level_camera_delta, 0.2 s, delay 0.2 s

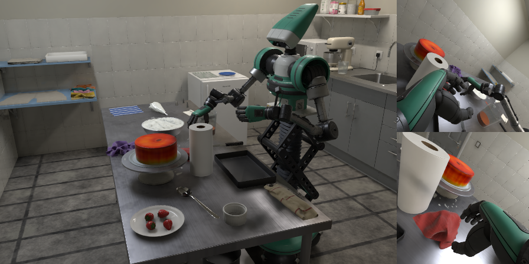R -4 615 1729, -11 97 -20, -83 -20 -52, 54, tips 15 12 125, 21 81 125, 4 81 126, -13 82 122, -28 84 109. L 216 462 1600, -29 20 94, 96 2 29, 45, tips 15 -17 124, 21 -77 125, 4 -76 125, -13 -77 122, -28 -80 109. Base. Camera 1594, 0 34 94, 100 1 0

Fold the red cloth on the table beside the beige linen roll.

R497511484510499507499t500500500i500500500m500500500r500500500l500500500 L508512492513495502501t500500500i500500500m500500500r500500500l500501500 B500500500
